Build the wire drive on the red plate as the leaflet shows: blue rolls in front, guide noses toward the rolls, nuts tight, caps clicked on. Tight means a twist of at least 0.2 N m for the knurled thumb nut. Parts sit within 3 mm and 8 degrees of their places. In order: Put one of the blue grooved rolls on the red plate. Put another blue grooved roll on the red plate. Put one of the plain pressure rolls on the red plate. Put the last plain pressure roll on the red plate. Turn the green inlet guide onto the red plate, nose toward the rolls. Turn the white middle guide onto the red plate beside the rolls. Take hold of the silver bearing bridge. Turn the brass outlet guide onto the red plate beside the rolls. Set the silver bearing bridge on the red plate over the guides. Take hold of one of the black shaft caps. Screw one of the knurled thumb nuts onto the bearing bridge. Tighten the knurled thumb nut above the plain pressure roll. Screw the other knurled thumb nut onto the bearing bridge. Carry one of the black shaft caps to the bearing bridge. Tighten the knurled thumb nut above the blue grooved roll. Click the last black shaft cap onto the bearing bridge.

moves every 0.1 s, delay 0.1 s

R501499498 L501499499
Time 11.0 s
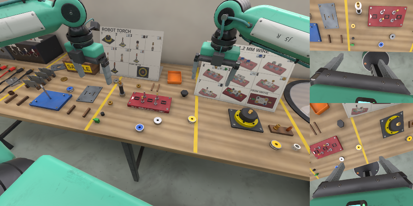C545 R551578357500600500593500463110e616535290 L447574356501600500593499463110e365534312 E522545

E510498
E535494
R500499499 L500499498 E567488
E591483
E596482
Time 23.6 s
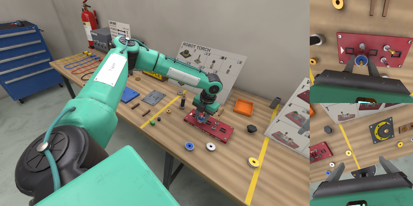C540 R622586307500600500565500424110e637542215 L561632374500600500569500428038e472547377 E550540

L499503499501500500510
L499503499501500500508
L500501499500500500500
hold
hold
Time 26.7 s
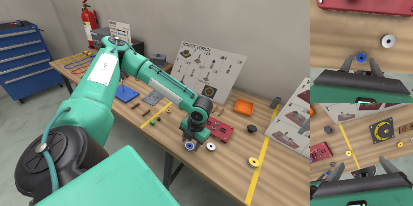C540 R622586306500600500565500424110e637542215 L540637339500600500569500428054e463548377 E550540

L500509499
hold
hold
L499499499
L499499499500500500460
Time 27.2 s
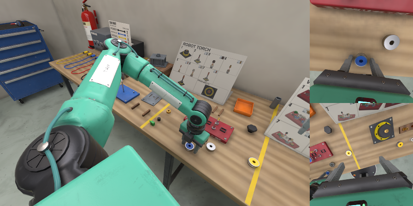C540 R622586306500600500565500424110e637542215 L540640339500600500569500428054e463549377 E550540

L500499499500500500460
L500499499500500500460
L500499499500500500490
L500499499500500500490
L500499499500500500490
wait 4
L500485499
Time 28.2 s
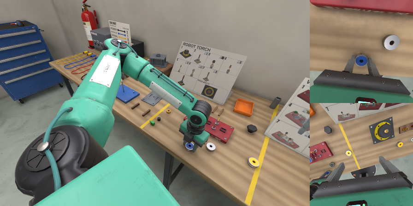C540 R622586306500600500565500424110e637542215 L540640339500600500569500428038e463549377 E550540

L501470499e497485498
L507457503e498477497
L514452509501501500500
L527459518
L538473526
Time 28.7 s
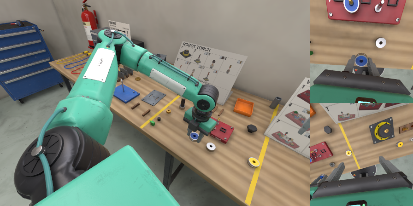C540 R622586307500600500565500424110e637542215 L547620343500600501568500427038e463540376 E550540

L545487530500501500500
L546496532500501500500e537499497
L543501530e538501496
L539503527e535505496
L528507519501501499500e527508497
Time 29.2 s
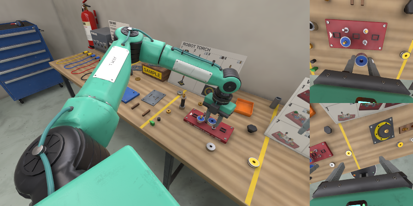C540 R622586306500600500565500424110e637542215 L569618359499600499568500426038e480540375 E550540

L517511512
L507509505
L502503501
L500500499
hold
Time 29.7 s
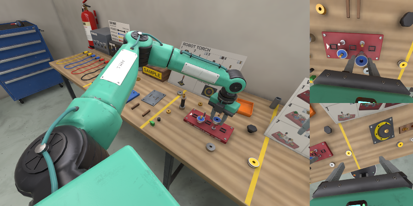C540 R622586306500600500565500424110e637542215 L574622362500600500567500426038e484542374 E550540

hold
hold
L499501498
L498503497
L499504498
L501505500
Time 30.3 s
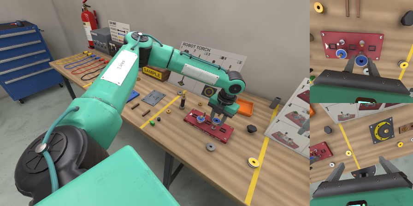C540 R622586306500600500565500424110e637542215 L574624362500600500567500426038e484543374 E550540

L501508500
L500511499
L499513498
L498513498
L499514499
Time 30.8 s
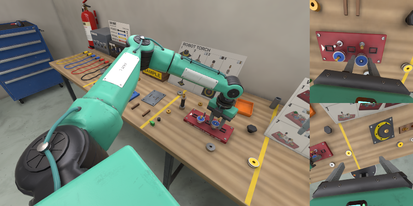C540 R622586306500600500565500424110e637542215 L574630362500600500567500426038e485546375 E550540

L499512499
L499507499
hold
hold
hold
L499502499500500500510
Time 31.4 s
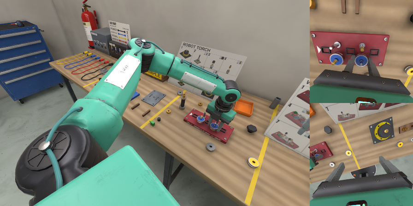C540 R622586306500600500565500424110e637542215 L574633362500600500567500426038e486548375 E550540

L499502499500500500508
hold
hold
hold
hold
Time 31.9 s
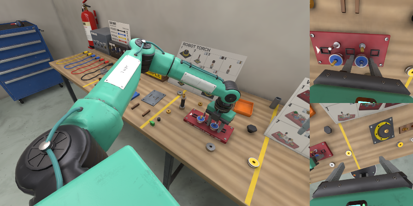C540 R622586306500600500565500424110e637542215 L574634362500600500567500426046e486548375 E550540

L500499499
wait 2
L500485499e503490498
L499470499e500484498
L499455501
L496450506
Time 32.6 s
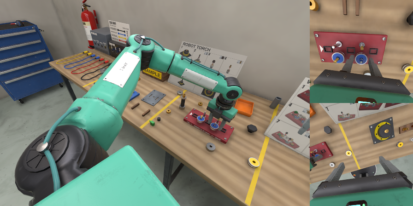C540 R622586306500600500565500424110e637542215 L574626362500600500567500426046e484542374 E550540

L491453520
L485463534500499501500e482489501
L481479545e482496502
L479490550500500500503e482502503
L478497552500500500500e484506503
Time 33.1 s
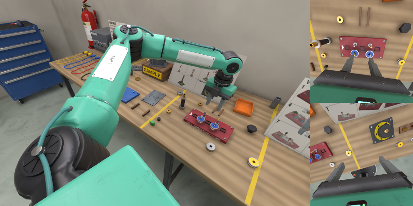C540 R622586306500600500565500424110e637542215 L567608378500600500568500426046e473538375 E550540

L478498551e488505502
L478499551
L478499551501499500503
L477499552
L478499551e502505501
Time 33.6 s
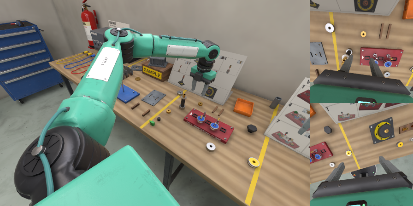C540 R622586306500600500565500424110e637542215 L556607405500600500568500427052e467541376 E550540

L479498551e507505501
L479500550e510507501
L479509548e515512502
L481520544501499501500e520517501
L486534533e521523501
